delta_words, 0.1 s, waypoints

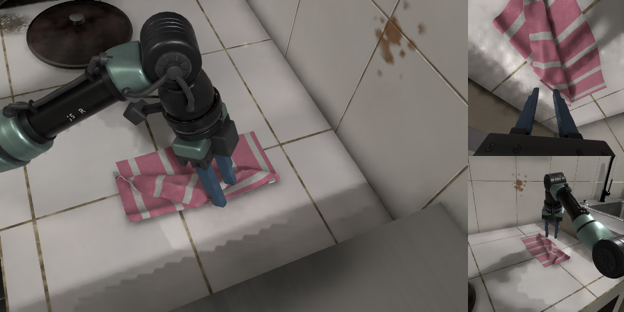R 30 519 293, 29 95 -11, 36 0 93, 29. Camera 559, 7 83 56, 100 -9 0

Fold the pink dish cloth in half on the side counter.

R left 2 up 1 near 8 tipaway 5 cw 6 tipright 2
